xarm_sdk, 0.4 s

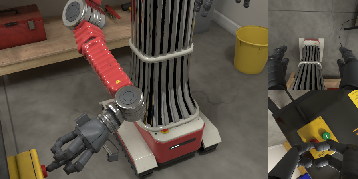R 596 -609 729, 20 -93 -31, 85 0 53, 0, tips 0 0 147, 18 11 108, -18 11 108, -18 -11 108. L 398 -28 932, 0 0 -100, 0 -100 0, 126, tips 18 74 147, 18 -74 147, -18 -74 147, -18 74 147. Camera 1072 -615 1310, -71 32 -63, 41 91 0
right.set_servo_cartesian([595.9, -609.2, 728.9, 120.6, 52.0, 37.0])
right.set_gripper_position(0)
right.move_thumb(0.2, 0.4, 146.5)
right.move_index(18.4, 10.9, 108.3)
right.move_middle(-18.4, 11.0, 108.4)
right.move_ring(-18.4, -11.0, 108.5)
left.set_servo_cartesian([398.5, -28.0, 932.4, -180.0, 0.1, 0.0])
left.set_gripper_position(850)
left.move_thumb(18.4, 74.0, 146.6)
left.move_index(18.4, -74.1, 146.5)
left.move_middle(-18.4, -74.1, 146.5)
left.move_ring(-18.4, 74.1, 146.5)

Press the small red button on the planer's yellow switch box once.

right.set_servo_cartesian([587.0, -531.7, 742.0, 120.4, 52.1, 36.8])
right.move_thumb(0.0, -0.3, 146.6)
right.move_index(18.4, 11.2, 108.9)
right.move_middle(-18.4, 10.4, 108.4)
right.move_ring(-18.4, -10.5, 108.5)
left.set_servo_cartesian([398.3, -28.0, 932.4, -180.0, 0.1, 0.0])
